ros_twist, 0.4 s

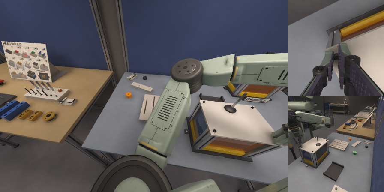R 234 -489 185, 0 0 -100, 75 66 0, 7. Base. Camera 235 -22 501, 69 -19 -70, -27 -96 0

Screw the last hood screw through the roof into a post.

twist: {linear: {x: -0.001, y: 0.003, z: 0.001}, angular: {x: 0.00, y: 0.00, z: -2.24}}
gripper: {position: 0.007}
cmd_vel: {linear: {x: 0.000, y: 0.000}, angular: {z: 0.000}}
